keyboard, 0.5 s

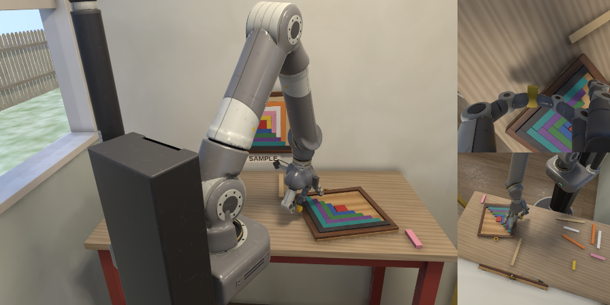R 194 661 1017, -5 99 15, 68 -8 73, 12, tips 0 -21 158, 30 108 170, 0 14 160, -30 114 166. Base. Camera 1573, -3 40 92, 100 6 0

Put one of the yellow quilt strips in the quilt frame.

> d126 f1 w19 e25 x12 index 0 -3 1
